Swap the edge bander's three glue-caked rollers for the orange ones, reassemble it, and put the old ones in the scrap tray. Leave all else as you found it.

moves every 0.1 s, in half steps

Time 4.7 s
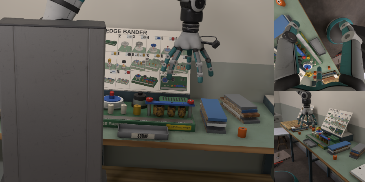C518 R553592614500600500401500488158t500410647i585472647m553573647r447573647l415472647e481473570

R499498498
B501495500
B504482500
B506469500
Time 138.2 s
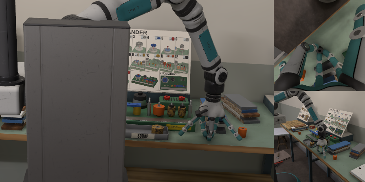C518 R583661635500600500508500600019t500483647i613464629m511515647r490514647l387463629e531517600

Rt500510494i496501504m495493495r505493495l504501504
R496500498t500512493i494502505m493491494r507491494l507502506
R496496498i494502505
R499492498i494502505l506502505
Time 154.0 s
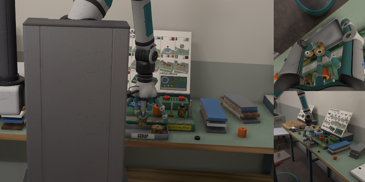C518 R516646636500600500501500600029t500478646i589471645m514518646r488518646l411471645e496488606

R502534496
R503542498
R502538499
R499522498
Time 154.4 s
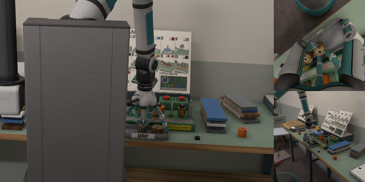C518 R517655636500600499501501600029t500478646i589471645m514518646r488518646l411471645e500494611

R499508498
hold
hold
R499498498503498501500t500508496m495494496r503495497
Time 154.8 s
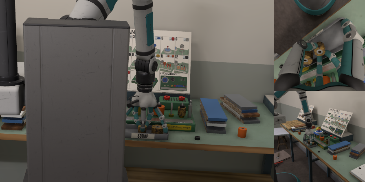C518 R517655636500600499501501600029t500478646i589471645m514518646r488518646l411471645e500495612

Rt500503499m498498499r501498499
R501500497500500500500t500499500m501500500r500501500
Rm501500500
R499498498t500499500m501500500r500501500
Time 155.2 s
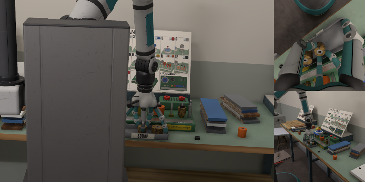C518 R517655636500600500500500600032t500476646i589471645m515520647r487519646l411471645e501495611

R499496498t500499500m501501500r499501500
R501494497t500497500m502502500r498502500
R501490497t500492500i508497496m504506500r496506500l492498496
R499480498t500490500i513496492m505508500r494508500l487496493
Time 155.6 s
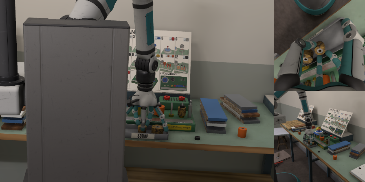C518 R517654636500600500500500600041t500471646i592470643m517523647r484523646l407470643e500494611

R494472499t500488500i513496492m506510500r492510500l487496492
R476466499500498500500t500491500i513496491m505508500r493508500l487496491
R449468502500494500500i509497493l489496491
R416476507500492500500i507498495
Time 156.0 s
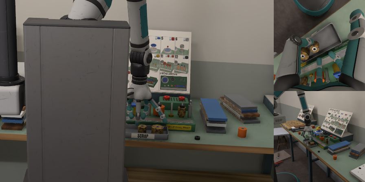C518 R511648637500600500498500600061t500461646i606466635m523531647r477531646l394465634e494489608

R392486511500490500500i505498496l494498495
R381492511500490500500r500501500
R375496510501490502500i504499497
R375498510501488502500
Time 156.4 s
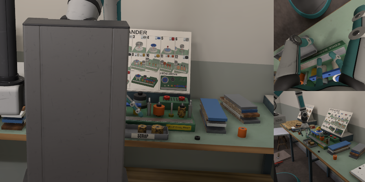C518 R482646640501600500490500599063t500460646i612464630m523532647r477532646l388463629e478485611

R378498511501488502500
R377498509499490503500
R375498510499490503500
R376498512501488502500
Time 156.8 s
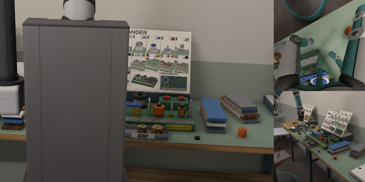C518 R455645642501600500482500598063t500460646i613464629m523532647r477532646l388463629e460485612

R378498511501488502500
R385504511499490503500
R398510509499492503500
R431518507499494503500
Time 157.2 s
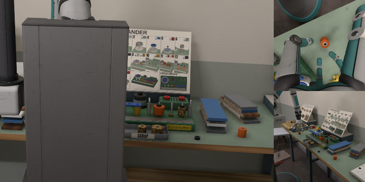C518 R431647644501600500475500597063t500460646i613464629m523532647r477532646l388463629e444488612

R462520504499496503500
R487516502
R497508499501498502500
R502504499
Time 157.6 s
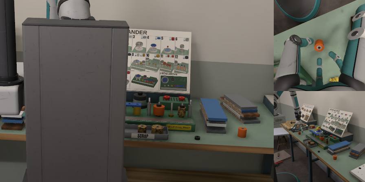C518 R427650645500600500473500596063t500460646i613464629m523532647r477532646l388463629e440491614

hold
hold
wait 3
R504498499
hold
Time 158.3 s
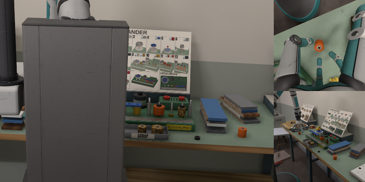C518 R428651645500600500473500596063t500460646i613464629m523532647r477532646l388463629e440491614

hold
R503498498
hold
R502500499t500501500m499498500r501499500
R502510499t500505500m497495500r503496500
R503524498t500508500m495493500r505493500
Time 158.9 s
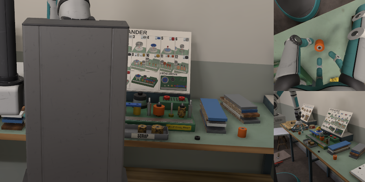C518 R428651645500600500473500596062t500461646i613464629m523531647r477532646l388463629e440492615

R503530498t500510500m493491500r506491500
R502526499t500511500m493490500r507490500
R502514499t500511500m493491499r507490500
Rt500502499i499500501m498497498r501498499
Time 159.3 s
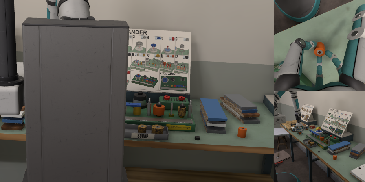C518 R428657645500600500473500596035t500474646i613464629m515520647r485521647l388463629e438496619

Rt500507497i497500502m495494497r504495497l503501503
Rt500511494i495501505m493491495r506492495l506502505
Rt500510496i494502505m494492497r505493497
R502492499i494502505l506502505
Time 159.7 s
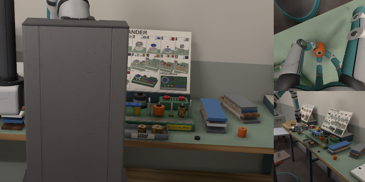C518 R428657645500600500473500596029t500477645i609464633m513519646r487518645l392465633e438496619

R502476496i494502505m496492496l506502505
R502460496i494502505l506502505
R502454499i494502504l506502504
R502456499i494502504l506502504
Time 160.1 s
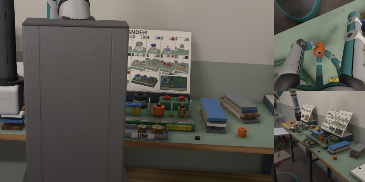C518 R428650645500600500473500596029t500477645i602467638m513518646r487518645l399467638e440491614

R502472499i495502503l506502504
Ri494502504r504496498l507502504
hold
hold
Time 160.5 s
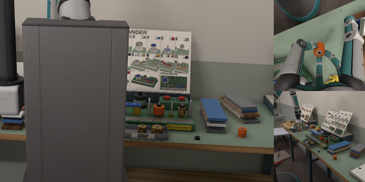C518 R428647645500600500473500596029t500477645i595469643m513518646r487518645l406469643e441488612

R520494501500502500500l504501502
R542488506
R573482512500504500500
R597476517500506500500
